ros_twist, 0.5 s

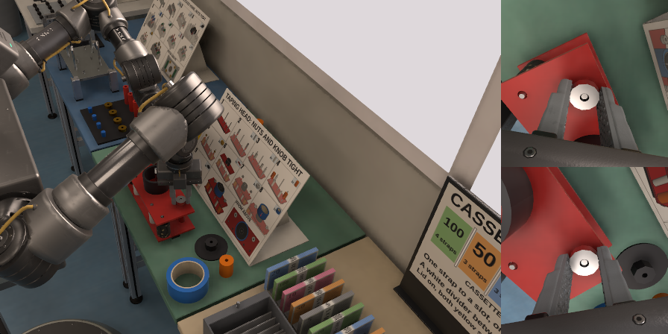R 456 -23 105, 0 0 -100, 92 -38 0, 27. L 456 168 104, 0 0 -100, 79 -61 0, 27. Camera 105 -903 1064, 40 63 -66, 87 -49 6

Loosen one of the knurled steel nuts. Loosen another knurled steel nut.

right_twist: {linear: {x: -0.001, y: -0.001, z: 0.000}, angular: {x: -0.01, y: 0.01, z: 2.22}}
right_gripper: {position: 0.000}
left_twist: {linear: {x: 0.000, y: 0.001, z: 0.001}, angular: {x: 0.00, y: 0.00, z: 2.22}}
left_gripper: {position: 0.000}
